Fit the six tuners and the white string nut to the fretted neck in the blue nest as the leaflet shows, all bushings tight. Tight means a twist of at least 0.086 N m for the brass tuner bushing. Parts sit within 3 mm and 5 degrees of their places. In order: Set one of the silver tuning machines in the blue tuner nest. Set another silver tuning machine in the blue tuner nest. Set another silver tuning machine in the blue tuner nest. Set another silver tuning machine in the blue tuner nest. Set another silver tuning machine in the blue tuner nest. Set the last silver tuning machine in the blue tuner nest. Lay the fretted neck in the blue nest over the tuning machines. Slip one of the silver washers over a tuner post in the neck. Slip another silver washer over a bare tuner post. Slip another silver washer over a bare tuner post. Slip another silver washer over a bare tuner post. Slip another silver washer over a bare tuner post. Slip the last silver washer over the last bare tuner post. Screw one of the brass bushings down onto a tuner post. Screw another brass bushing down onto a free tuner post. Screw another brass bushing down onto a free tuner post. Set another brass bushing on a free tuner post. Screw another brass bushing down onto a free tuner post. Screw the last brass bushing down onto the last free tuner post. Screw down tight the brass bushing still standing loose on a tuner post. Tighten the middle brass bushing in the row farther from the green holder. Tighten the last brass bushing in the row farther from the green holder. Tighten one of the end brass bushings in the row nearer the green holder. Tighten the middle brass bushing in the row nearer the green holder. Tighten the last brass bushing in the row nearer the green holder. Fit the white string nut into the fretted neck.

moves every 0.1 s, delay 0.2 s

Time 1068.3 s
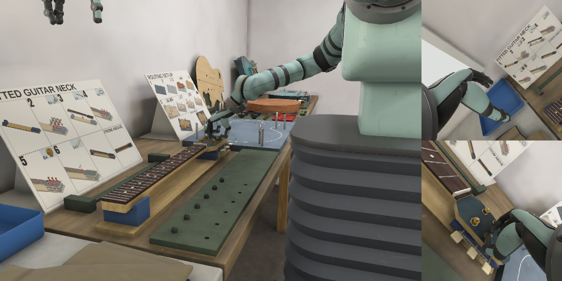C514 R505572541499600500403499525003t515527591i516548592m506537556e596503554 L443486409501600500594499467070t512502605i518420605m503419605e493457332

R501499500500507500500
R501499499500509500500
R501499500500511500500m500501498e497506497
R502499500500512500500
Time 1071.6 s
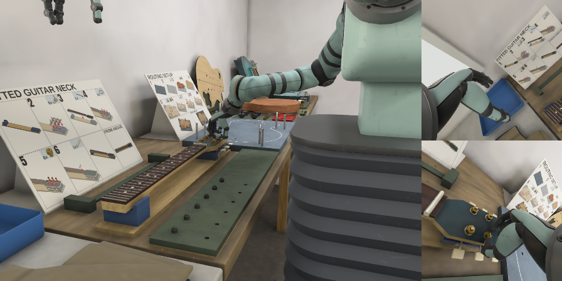C514 R505571541499600500429500570009t514524591i515554592m505537562e593515548 L443486409501600500594499467070t512502605i518420605m503419605e493457332

R500491498500492500500
R499493497500490500500
R499495495500487500500
R498497493500485501500
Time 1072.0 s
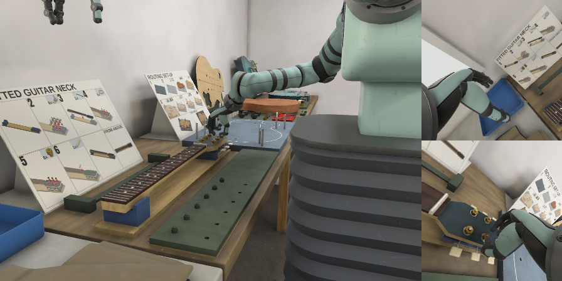C514 R505568540500600500421500561008t514525591i515554592m505537562e594511550 L443486409501600500594499467070t512502605i518420605m503419605e493457332

R498498492500484501500
R498498491500483500500
R498498491500483500500e497488506
R497498492499483500500
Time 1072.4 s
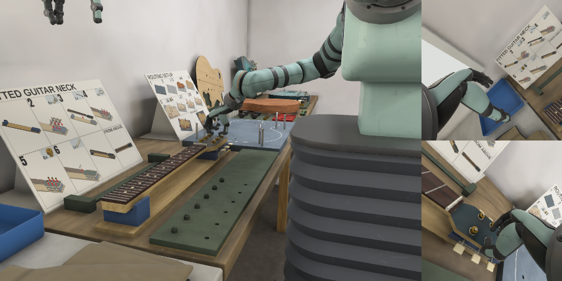C514 R503568537499600500408499540008t514525591i515554592m505537562e594508552 L443486409501600500594499467070t512502605i518420605m503419605e493457332

R497498492499483500500
R498499492500484500500
R498500493500485500500
R498500494499486500500
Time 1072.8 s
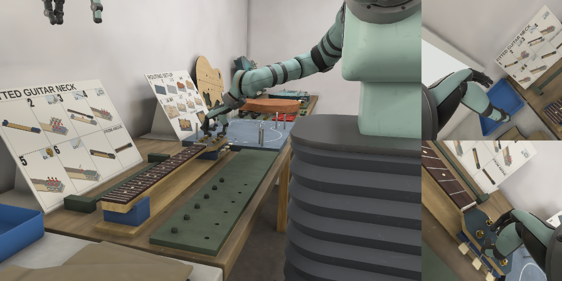C514 R502568533499600500401499515008t514525591i515554592m505537562e593503554 L443486409501600500594499467070t512502605i518420605m503419605e493457332

R499501495499490500500
R500503497500494500500
R500503498500496500500
R501504499
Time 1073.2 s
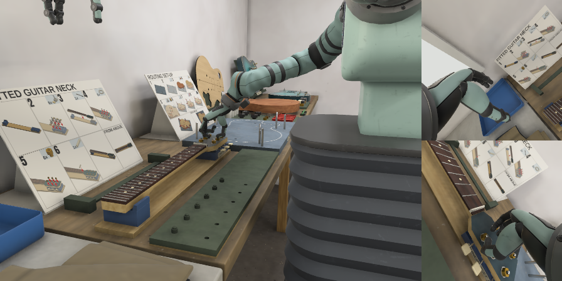C514 R501569531499600500400499499008t514525591i515554592m505537562e591501555 L443486409501600500594499467070t512502605i518420605m503419605e493457332

R501504500
R501503500
hold
R501500499
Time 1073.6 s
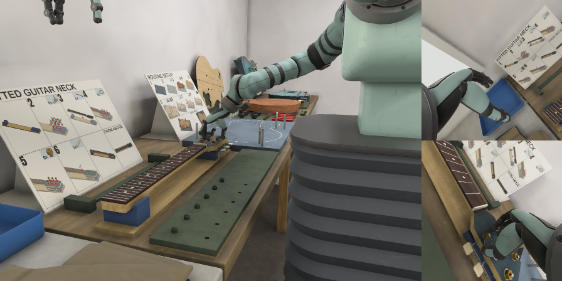C514 R501571531500600499400500497008t514525591i515554592m505537562e591502554 L443486409501600500594499467070t512502605i518420605m503419605e493457332

hold
hold
hold
hold
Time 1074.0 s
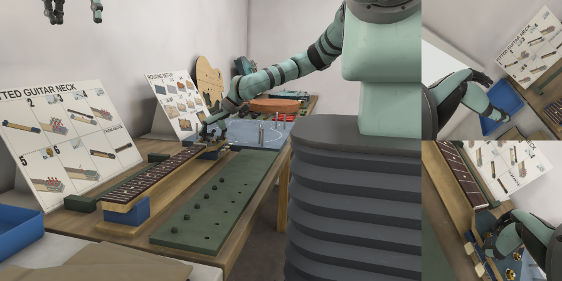C514 R501572531500600499400500497008t514525591i515554592m505537562e591502554 L443486409501600500594499467070t512502605i518420605m503419605e493457332

hold
hold
Rt500502500i500497500
Rt500504500i500495500
Rt500504500i500495500
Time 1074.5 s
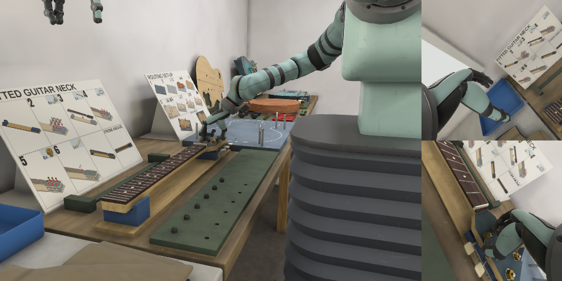C514 R501572531500600499400500497008t515525591i515554592m505537562e591502554 L443486409501600500594499467070t512502605i518420605m503419605e493457332

Rt500499500i501495500
Ri501495500
Ri500499499
Rt501506497i501495496m500500499
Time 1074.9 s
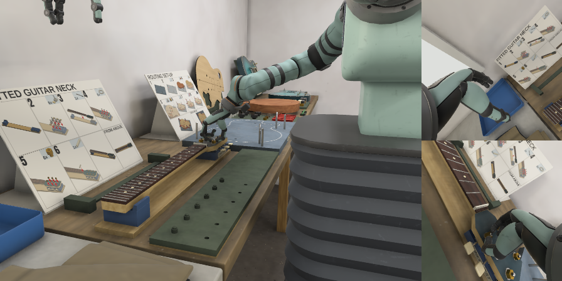C514 R501571531500600499400500497005t514525591i516549592m505537562e591502554 L443486409501600500594499467070t512502605i518420605m503419605e493457332

Rt501512494i502490493m500500497
Rt502516492i503487492
Rm500500497
Rt501516492i502485491m500500497
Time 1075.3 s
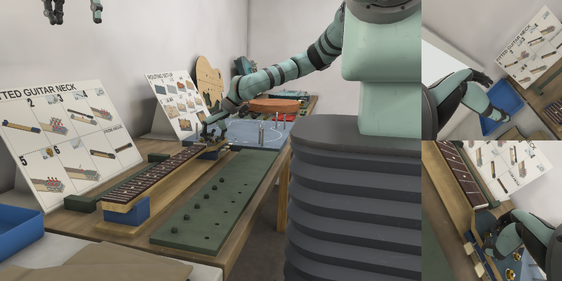C514 R501572531500600499400500497003t515526590i516548591m505537560e591502554 L443486409501600500594499467070t512502605i518420605m503419605e493457332

hold
Rt502516491m500500497
Ri503485490
R501499499500502500500
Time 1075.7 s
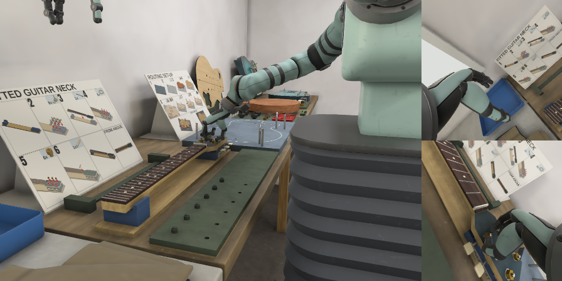C514 R501571531500600499400500497003t515527591i516548592m505537557e591502554 L443486409501600500594499467070t512502605i518420605m503419605e493457332

R501499499500506500500m500500498
R502499500500509500500
R502499500500510500500
R502499500501511501500m500501498
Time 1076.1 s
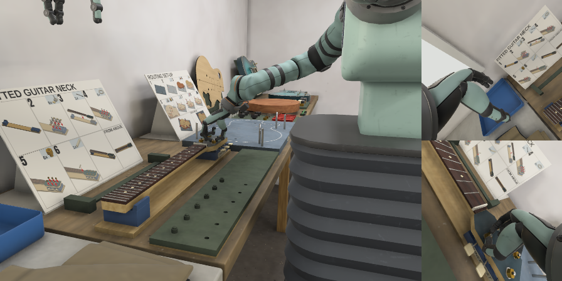C514 R501571531500600499400500506003t514527591i515548592m505537555e591504554 L443486408501600500594499467070t512502605i518420605m503419605e493457332

R502499500501511501500
R502500500500511500500
R502500501500512500500
R502500501500512500500
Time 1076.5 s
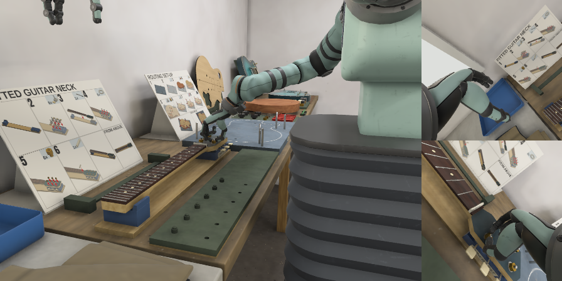C514 R501571531499600500403499524004t512527591i515548592m505538553e592508551 L443486408501600500594499467070t512502605i518420605m503419605e493457332

R502500501500512500500
R502500501500512500500
R503500501500511500500
R503500501500510500500
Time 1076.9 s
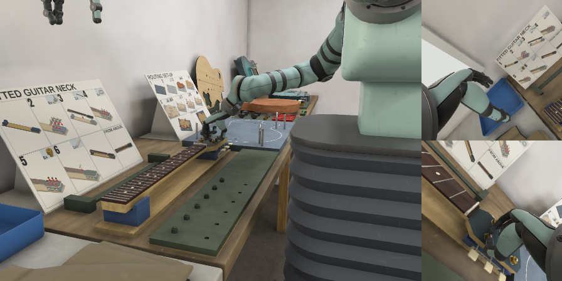C514 R501571531499600500408499539004t511526591i515548592m505538553e592512549 L443486408501600500594499467070t512502605i518420605m503419605e493457332

R503500501500508500500t506517490i503485490
hold
hold
Rt506513493i502488493
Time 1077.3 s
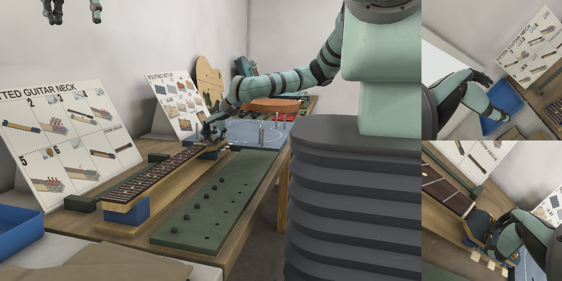C514 R501571531499600500412499548004t511526591i516548592m505538553e591515547 L443487408501600500594499467070t512502605i518420605m503419605e493457332

Rt502505498i500496498
Rt500499500i500501500
Rt500498500
Rt500497500i500502500
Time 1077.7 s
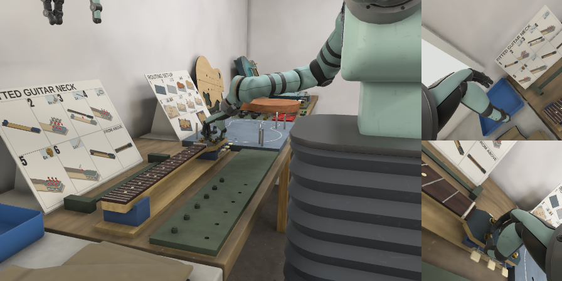C514 R501571531499600500412499548004t511526591i516548592m505538553e591515547 L443486408501600500594499467070t512502605i518420605m503419605e493457332

Rt500497500i500503500
Rt500497500i500504500
Rt500499500i500504500
Rt501500500i499504500m500499502
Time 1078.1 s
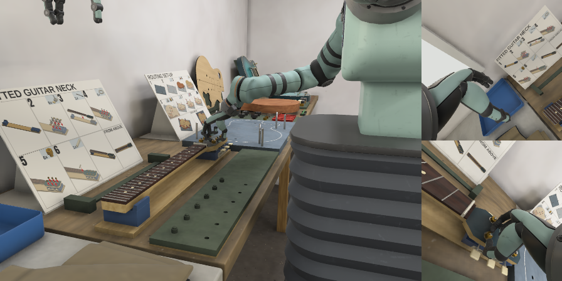C514 R502572532499600500413499549009t511523590i516552592m505538553e592515547 L443486409501600500594499467070t512502605i518420605m503419605e493457332

Rt502501500i499502500m500499505
Rt503501500
Rm500500505
Rt502501500m500500505
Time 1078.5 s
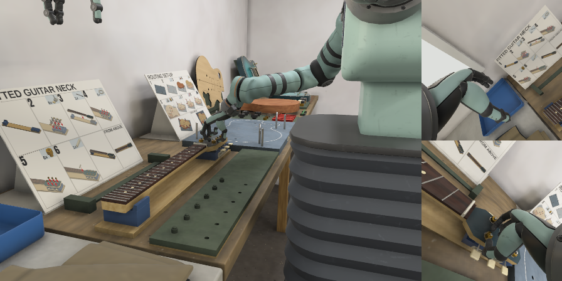C514 R502572531499600500413499549010t512524591i515555592m505537557e591515547 L443486409501600500594499467070t512502605i518420605m503419605e493457332

R501498499
R500496499m500500503
R500494500
R501491500
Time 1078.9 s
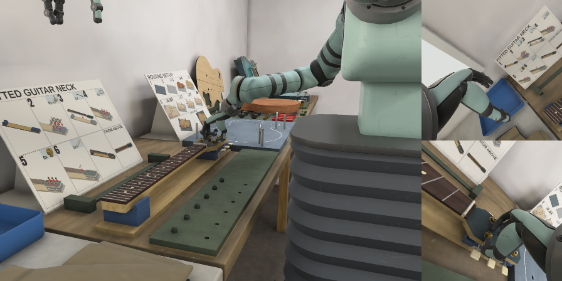C514 R501571531499600500413499549009t514524591i515555592m505537561e591515547 L443486409501600500594499467070t512502605i518420605m503419605e493457332

R502487499t500498500i499501500
R503483498500498500500
R504480497500496500500t500497500i500502499
R508476494500493500500t500495500i500505499
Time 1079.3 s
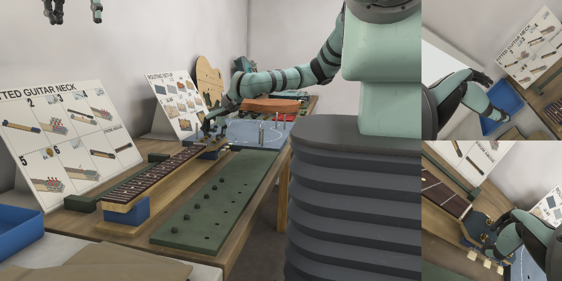C514 R502566531499600500412499548010t514523591i514556592m505537562e592513549 L443486409501600500594499467070t512502605i518420605m503419605e493457332

R512474491500489500500t500498500i500502500e507478512
R514473489500486500500t499493501i499507500
R515472487500485500500t499497500i499503500
R517472486500484500500t499492500i499507500
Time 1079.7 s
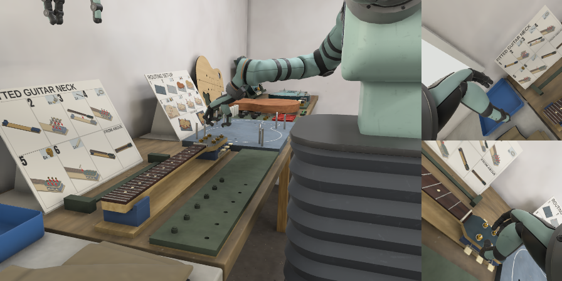C514 R507554527499600500405499530018t514518591i514561592m505537562e595504554 L443486409501600500594499467070t512502605i518420605m503419605e493457332

R517471486499483499500t500498500i500502500
R517472486499484499500t499494500i499506500
R516473487500485500500t500498500i500503500
R515475488500486500500t499493502i499508503
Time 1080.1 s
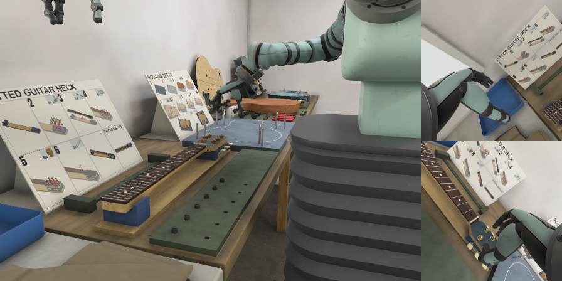C514 R513543521499600500400499509025t513514591i513565592m505537562e600492558 L443486409501600500594499467070t512502605i518420605m503419605e493457332

R513479490499488500500t500497502i500502501
R509485492499491499500t500493505i500506505
R505490495499495499500t500492508i500509510
Rt500488511i500512512
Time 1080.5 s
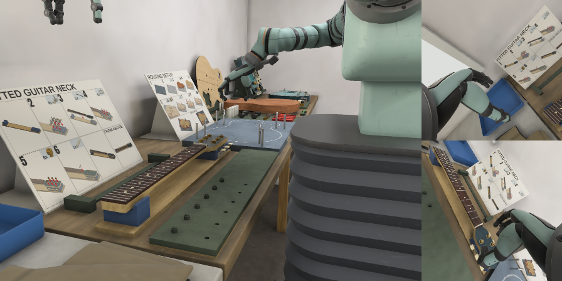C514 R519535517499600500400499491033t513508593i513571594m505537562e604481560 L443486409501600500594499467070t512502605i518420605m503419605e493457332

R501498499500499500500t500489508
Rt501492504
Rt500497501i500502500
Rt500499500
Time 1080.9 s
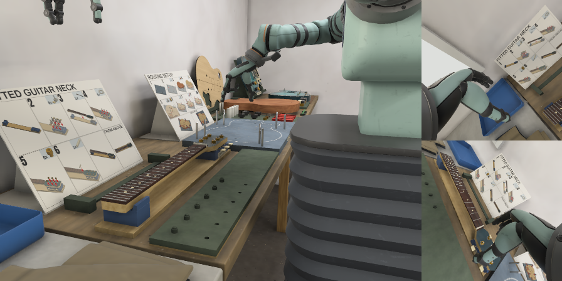C514 R519534516500600499401500489053t513494604i513584606m505537562e604480560 L443486409501600500594499467070t512502605i518420605m503419605e493457332

hold
hold
hold
hold
hold
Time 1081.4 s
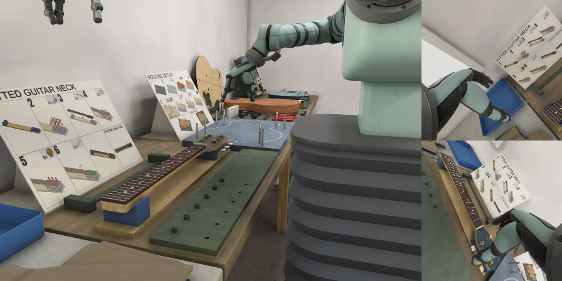C514 R519534516500600499401500489054t513494604i513584605m505537562e604480560 L443486409501600500594499467070t512502605i518420605m503419605e493457332

hold
hold
hold
hold
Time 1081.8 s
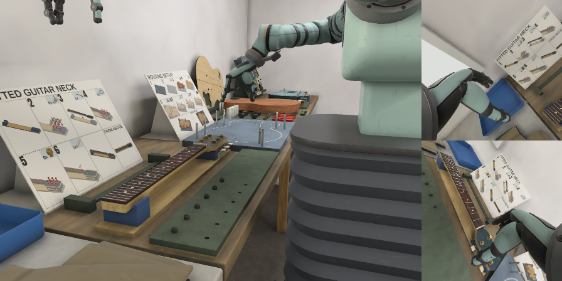C514 R519534516500600499401500489055t513493604i513584605m505537562e604480560 L443486409501600500594499467070t512502605i518420605m503419605e493457332

hold
hold
hold
hold
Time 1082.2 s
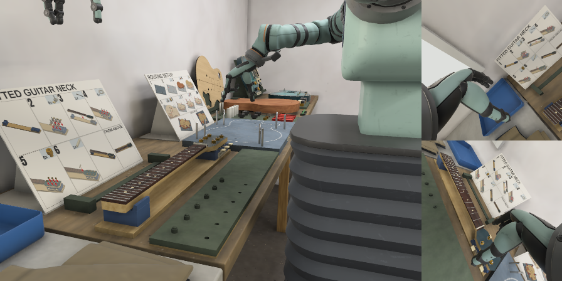C514 R519534516500600499401500489055t513493604i513584605m505537562e604480560 L443486409501600500594499467070t512502605i518420605m503419605e493457332

done
